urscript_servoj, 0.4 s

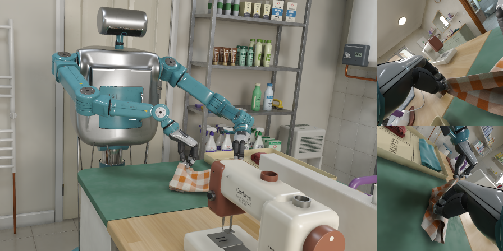R joints 73 -4 -84 64 54 -49 22, 517 155 944, 3 4 -100, 62 78 5, 0, tips 14 40 125, 20 47 124, 4 51 126. L joints 51 44 -43 69 87 -33 -34, 655 293 978, 37 -22 -90, -78 46 -43, 0, tips 15 -36 125, 21 -49 125, 4 -49 126. Torso joints 365. Base. Camera 1838 -492 1417, -88 43 -21, 42 90 7
servoj([1.2778, -0.0708, -1.4647, 1.1251, 0.9366, -0.8619, 0.3776]) # right
rq_move(255) # right
set_thumb([0.014, 0.040, 0.125]) # right
set_index([0.020, 0.047, 0.124]) # right
set_middle([0.004, 0.051, 0.126]) # right
servoj([0.8968, 0.7598, -0.7513, 1.2085, 1.5204, -0.5847, -0.5931]) # left
rq_move(255) # left
set_thumb([0.015, -0.036, 0.125]) # left
set_index([0.021, -0.049, 0.125]) # left
set_middle([0.004, -0.049, 0.126]) # left
set_torso([0.365])
set_base([0.000, 0.000, 0.0000])

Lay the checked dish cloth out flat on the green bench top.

servoj([1.2876, -0.0483, -1.4518, 1.1513, 0.9570, -0.8680, 0.3608]) # right
set_thumb([0.016, 0.052, 0.121]) # right
set_index([0.020, 0.042, 0.122]) # right
set_middle([0.005, 0.047, 0.123]) # right
servoj([0.9043, 0.7727, -0.7673, 1.2441, 1.4648, -0.5733, -0.5089]) # left
set_thumb([0.016, -0.056, 0.118]) # left
set_index([0.020, -0.036, 0.120]) # left
set_middle([0.005, -0.042, 0.123]) # left
set_base([0.000, 0.000, -0.0002])
